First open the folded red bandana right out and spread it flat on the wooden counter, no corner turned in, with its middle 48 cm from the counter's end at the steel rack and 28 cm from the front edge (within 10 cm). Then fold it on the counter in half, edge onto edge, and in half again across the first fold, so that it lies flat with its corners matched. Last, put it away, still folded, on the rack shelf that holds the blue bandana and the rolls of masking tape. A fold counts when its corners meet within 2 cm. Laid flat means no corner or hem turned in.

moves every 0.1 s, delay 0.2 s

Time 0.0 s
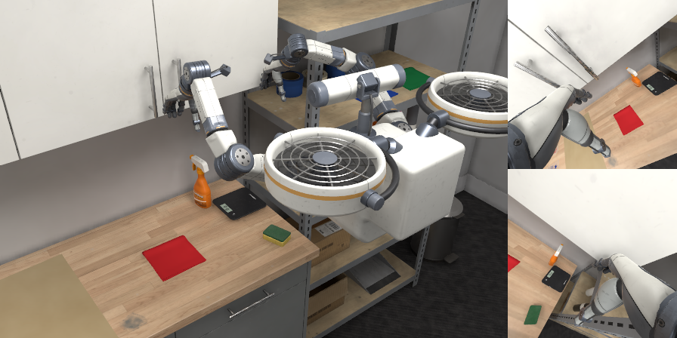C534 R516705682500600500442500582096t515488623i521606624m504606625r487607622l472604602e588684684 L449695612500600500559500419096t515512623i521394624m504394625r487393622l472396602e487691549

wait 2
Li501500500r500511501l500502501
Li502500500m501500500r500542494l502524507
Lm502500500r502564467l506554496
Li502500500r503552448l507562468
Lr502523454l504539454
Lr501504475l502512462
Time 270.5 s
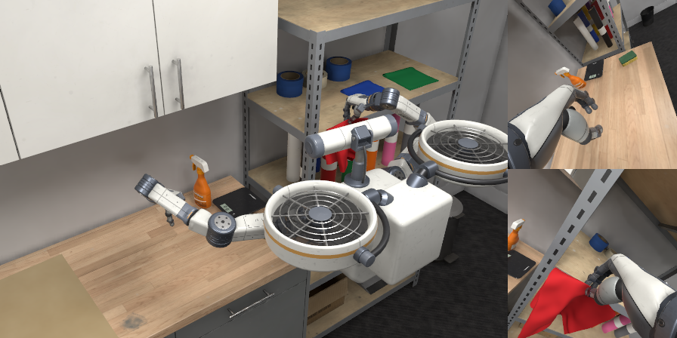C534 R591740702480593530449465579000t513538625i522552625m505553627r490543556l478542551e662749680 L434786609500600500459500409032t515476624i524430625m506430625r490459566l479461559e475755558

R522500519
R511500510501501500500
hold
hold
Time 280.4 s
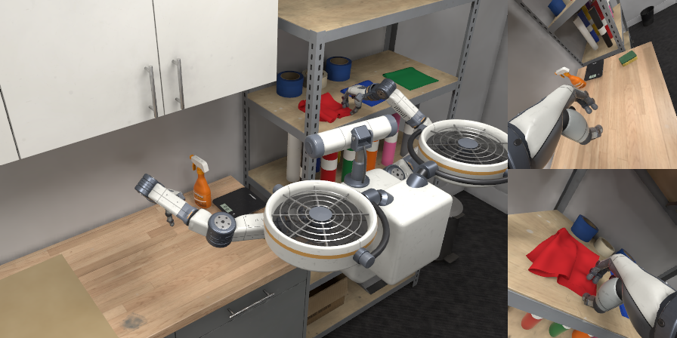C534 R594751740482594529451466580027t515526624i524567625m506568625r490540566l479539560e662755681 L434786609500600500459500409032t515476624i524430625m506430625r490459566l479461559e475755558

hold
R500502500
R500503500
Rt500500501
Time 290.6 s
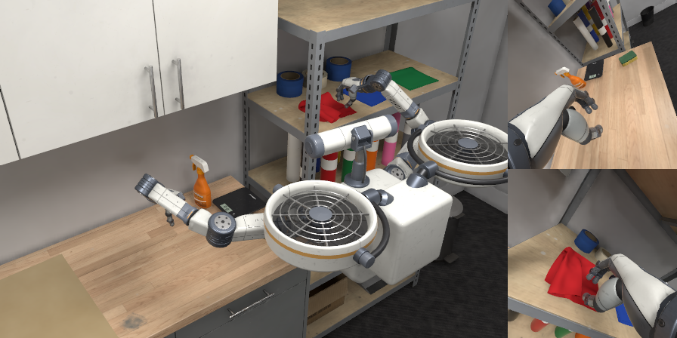C534 R583740730482594529451466580026t515526624i524567625m506568625r490540566l479539560e653746687 L434786609500600500459500409032t515476624i524430625m506430625r490459566l479461559e475755558

R488524498
R494520499
R497513500
R499506500
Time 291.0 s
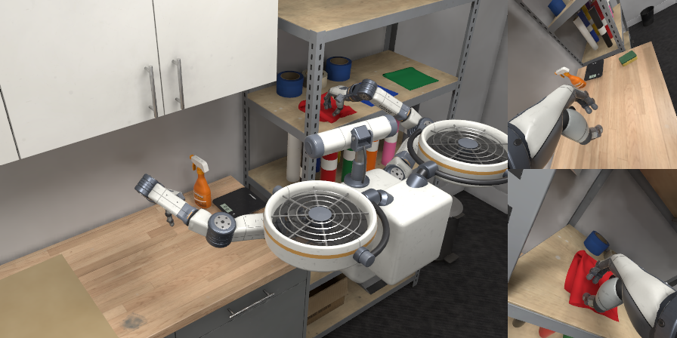C534 R574749728482594529451466580026t515526624i524567625m506568625r490540566l479539560e653748688 L434786609500600500459500409032t515476624i524430625m506430625r490459566l479461559e475755558

hold
hold
hold
R500500500
R500501500
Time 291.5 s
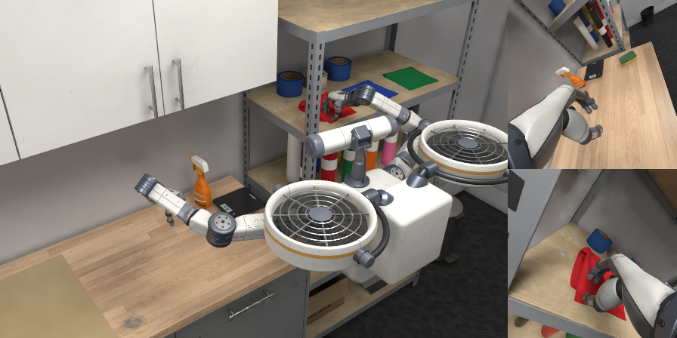C534 R574751728482594529451466580026t515526624i524567625m506568625r490540566l479539560e653749687 L434786609500600500459500409032t515476624i524430625m506430625r490459566l479461559e475755558

R500502500
R500503500
hold
R500502500
R500503500
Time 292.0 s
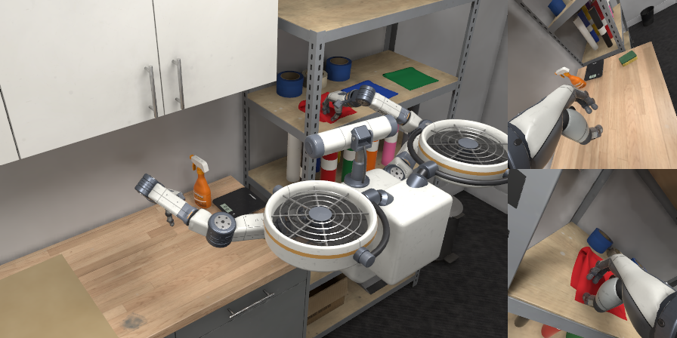C534 R574752728482594529451465580026t515527624i524567625m506568625r490540566l479539560e653749687 L434786609500600500459500409032t515476624i524430625m506430625r490459566l479461559e475755558

hold
R499502500t500498501
R498502500
R496503498t501497501
R495503497
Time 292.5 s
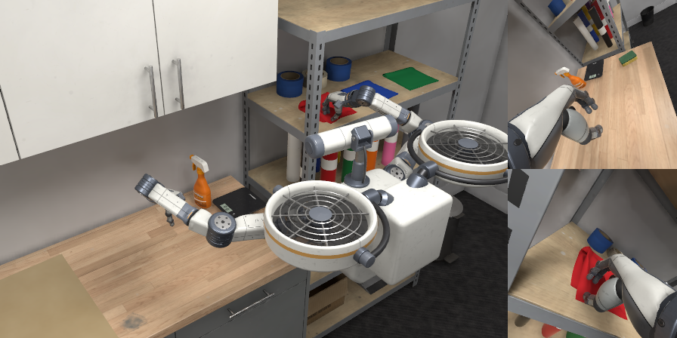C534 R574752728482594529451465580024t514528624i524567625m506568625r490540566l479539560e653749687 L434786609500600500459500409032t515476624i524430625m506430625r490459566l479461559e475755558

R495502497t502496501
R495502497t502495501
R495502497
R496503498t502494501
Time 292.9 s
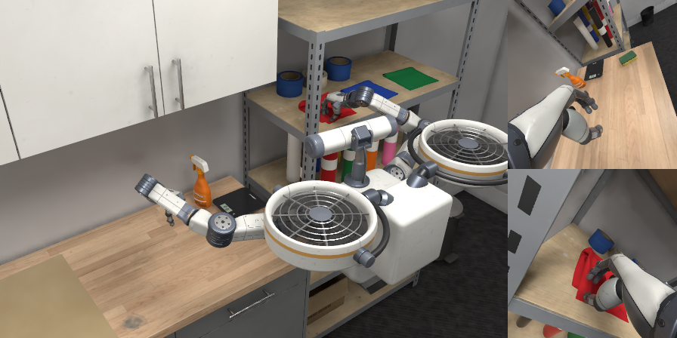C534 R572752726482594529451465580024t514528624i524567625m506568625r490540566l479539560e652748688 L434786609500600500459500409032t515476624i524430625m506430625r490459566l479461559e475755558

R498503499
hold
hold
R499497499t502481500i500511500m500511500
R499490499t502477499i500513500m500513500
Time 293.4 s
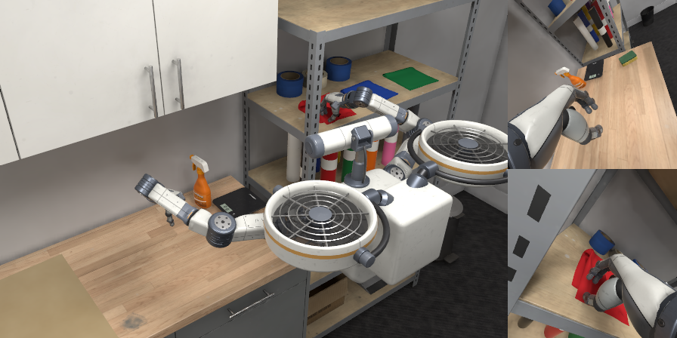C534 R571752726482594530451465580025t515528624i524567625m506568625r490540566l479539560e651748688 L434786609500600500459500409032t515476624i524430625m506430625r490459566l479461559e475755558

R499481500t501477498
R500475502500500500500t499494499
R501475508499500499500t498505501
R501478515498499499500
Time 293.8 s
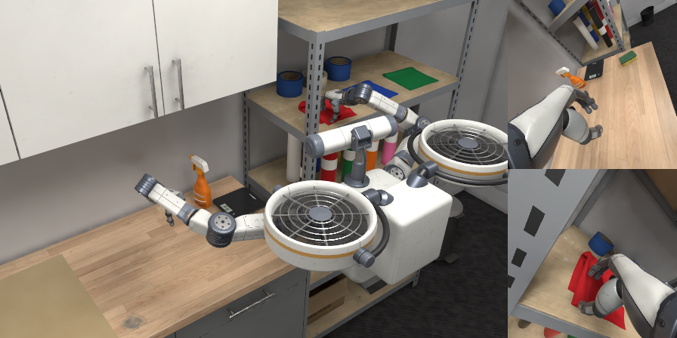C534 R571746726482594529451466580060t517505623i524580625m506580625r490540566l479539560e648745689 L434786609500600500459500409032t515476624i524430625m506430625r490459566l479461559e475755558

R500486523496499498500t499506501
R500493530495499497500t500503500
R501497534495499496500
R501497536495499496500
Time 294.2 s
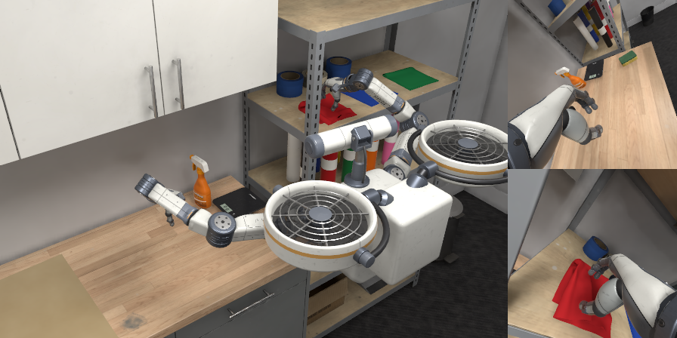C534 R571738733484596524449471581053t515512625i524580625m506581625r490540566l479539560e642740691 L434786609500600500459500409032t515476624i524430625m506430625r490459566l479461559e475755558

R500496537495499496500e476487504
R501496539494499496500
R501496532496500497500
R500499523497500498500
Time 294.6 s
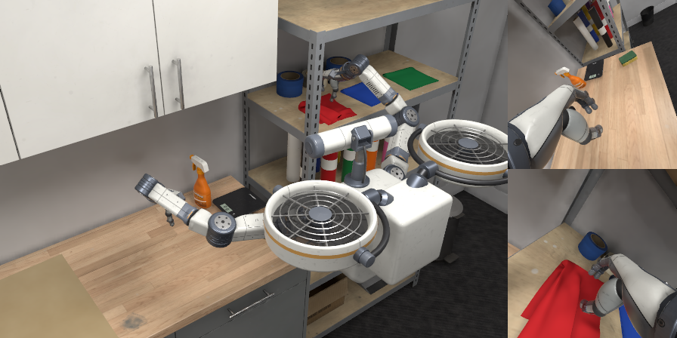C534 R571736749490598515446482582052t515513625i524580625m506581625r490540566l479539560e631735693 L434786609500600500459500409032t515476624i524430625m506430625r490459566l479461559e475755558

R500499513
hold
hold
hold
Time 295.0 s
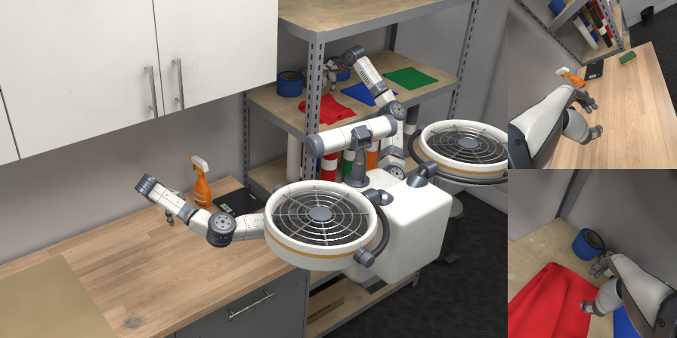C534 R572736757492599511445487582052t515513625i524580625m506581625r490540566l479539560e624733694 L434786609500600500459500409032t515476624i524430625m506430625r490459566l479461559e475755558

R497505503498500499500t500497500i500503500m500502500
R492510508496500497500
R489513511495499496500t500498500i500502500m500502500
R487515512494499496500
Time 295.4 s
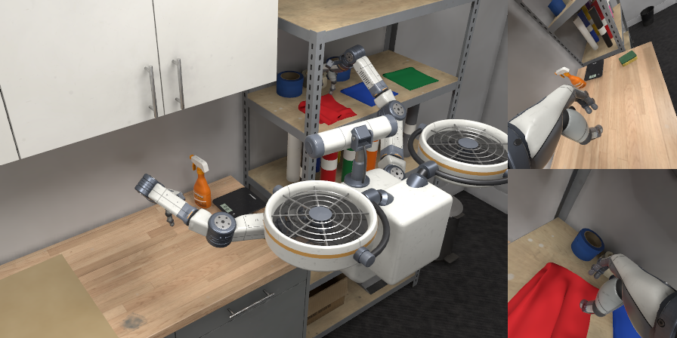C534 R571737758493599509445489583055t515512625i524582625m506581625r490540566l479539560e620732694 L434786609500600500459500409032t515476624i524430625m506430625r490459566l479461559e475755558

R488517511495499496500
R491522508497500497500
R495524506
R499519504
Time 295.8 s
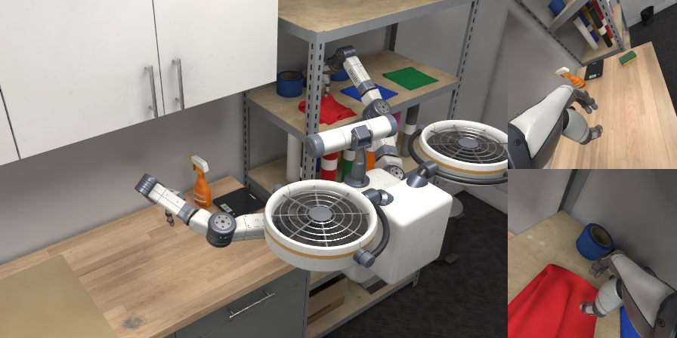C534 R566744763499600501443499582057t515511625i524583625m506583625r490540566l479539560e608732694 L434786609500600500459500409032t515476624i524430625m506430625r490459566l479461559e475755558

R500513502
hold
hold
R500500500
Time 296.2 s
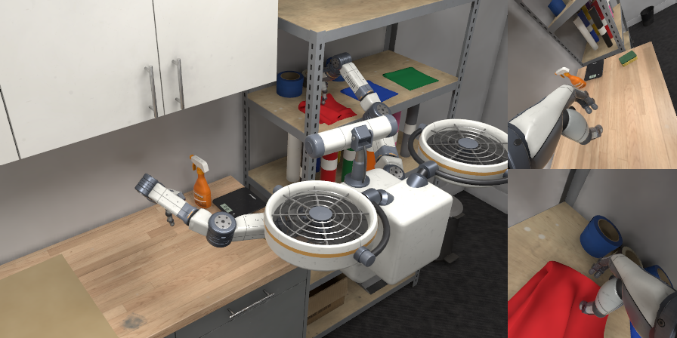C534 R565752764500600501444499583057t515511625i524583625m506583625r490540566l479539560e612736696 L434786609500600500459500409032t515476624i524430625m506430625r490459566l479461559e475755558

hold
Rt500498500i500502500m500502500
R500501500
R500503500
R500503500
R500503500
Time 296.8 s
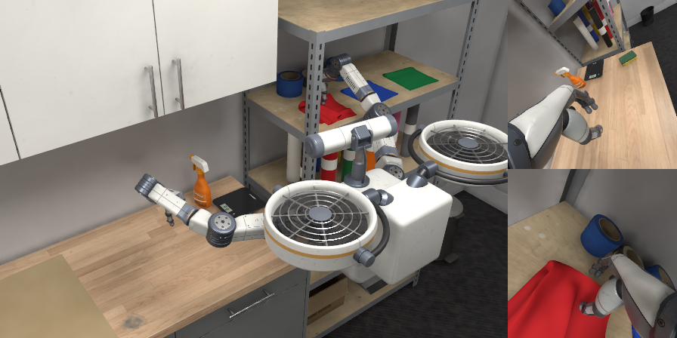C534 R565752764500600501444499583060t515509625i524584625m506584625r490540566l479539560e612737696 L434786609500600500459500409032t515476624i524430625m506430625r490459566l479461559e475755558

R500503500
R500503500
R500503500
hold
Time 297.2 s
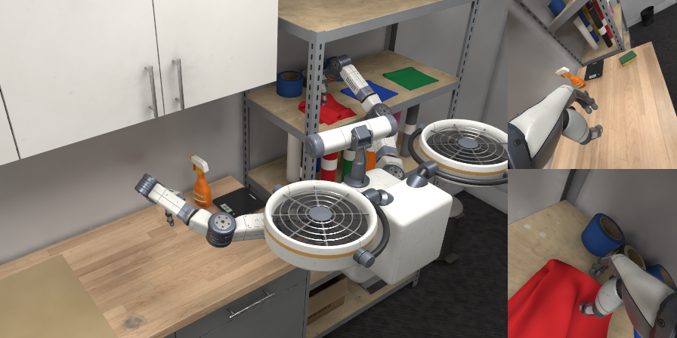C534 R565753764500600501444499583060t514510624i524585625m506584625r490540566l479539560e613737697 L434786609500600500459500409032t515476624i524430625m506430625r490459566l479461559e475755558

R500504501
hold
Rt501499500
hold
R500503501t501505500i500495500m500495500
R501503500
R501503500500500500500i500495500m500495500
R501502500t501505500i500495500m500495500
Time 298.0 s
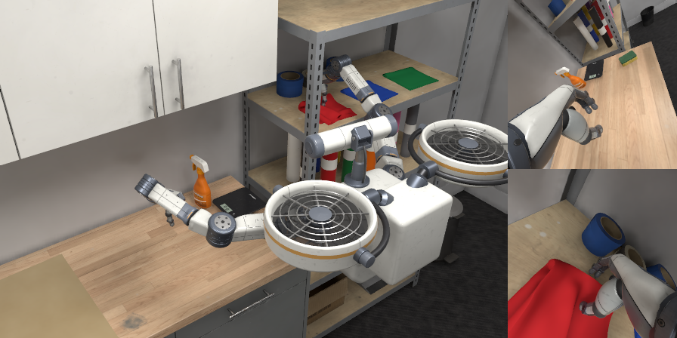C534 R565753763500600500444500583055t514511624i524581625m506581625r490540566l479539560e613737697 L434786609500600500459500409032t515476624i524430625m506430625r490459566l479461559e475755558

R501502500i500495500m500495500
R501502500t500504500i500495500m500495500
R501502499t500499500i500495500m500495500
Ri500495500m500495500
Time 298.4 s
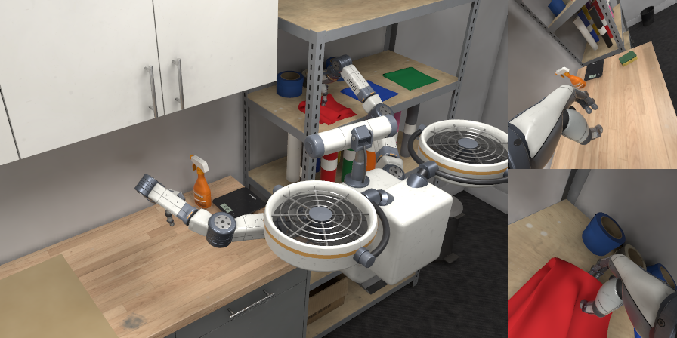C534 R566753763500600500444500583046t515514624i524575626m506575625r490540566l479539560e614738697 L434786609500600500459500409032t515476624i524430625m506430625r490459566l479461559e475755558

R501503499i500495500m500495500
Ri500494500m500495500
R502503499i500494500m500495500
R502503499i500494500m500495500
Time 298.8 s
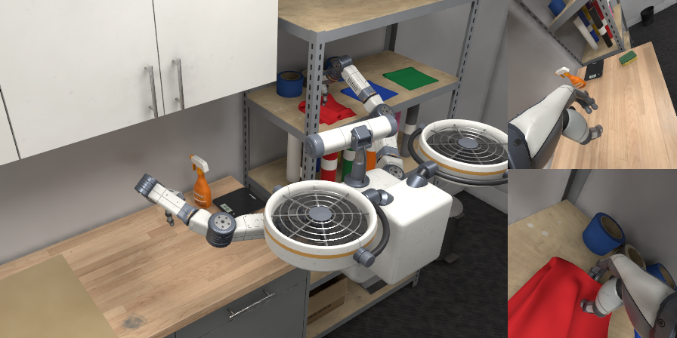C534 R566753762500600501444499583040t514515624i524569626m506569625r490540566l479539560e616738697 L434786609500600500459500409032t515476624i524430625m506430625r490459566l479461559e475755558

R502503499i500494500m500495500
R502502499i500494500m500495500
R502503499i500494500m500495500
R502503499i500494500m500495500
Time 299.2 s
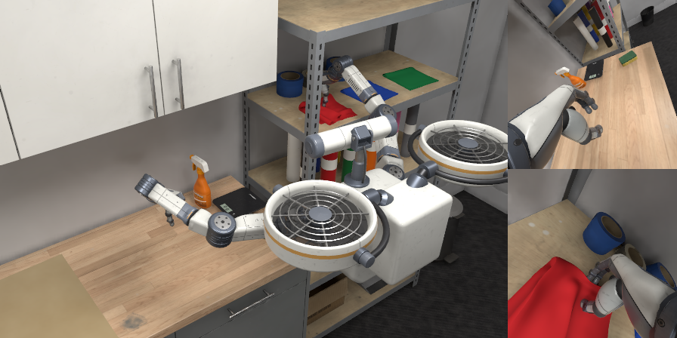C534 R567753762500600500444500583034t515514624i524562626m506563625r490540566l479539560e617738697 L434786609500600500459500409032t515476624i524430625m506430625r490459566l479461559e475755558

Ri500493499m500495500
R502503499i500493499m500495500
R502503499i500493499m500494499
R502503499i499494500m500494500
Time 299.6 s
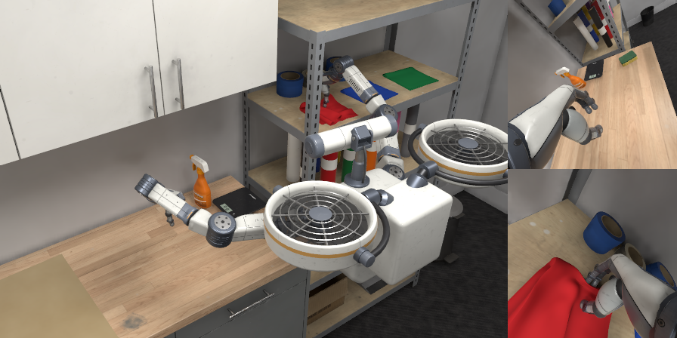C534 R567753761500600500443500582029t514513624i524556626m506558626r490540566l479539560e618739697 L434786609500600500459500409032t515476624i524430625m506430625r490459566l479461559e475755558

R502502499i499494499m500494499
R502503499i499494499m500494500
Rm500494499
Rt501507500i500499500m500499500
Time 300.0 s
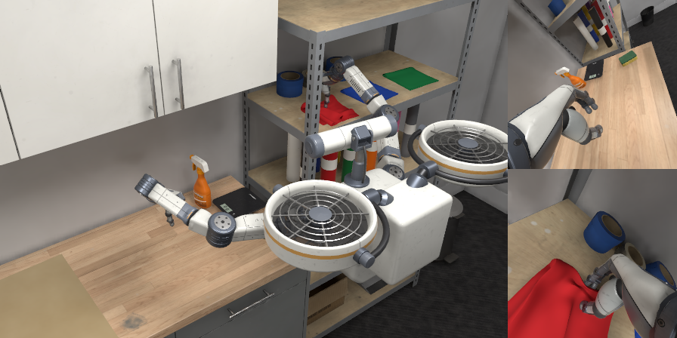C534 R568753760500600500444499583024t514511624i524550625m506551625r490540566l479539560e619739697 L434786609500600500459500409032t515476624i524430625m506430625r490459566l479461559e475755558

Rt501517498i498495498m499496497r500500498l500500499
Rt502526496i497491496m499492495r500500497l501500497
Rt502529494i496488495m499489494
Rt502521495m499491496r500500497l501501497
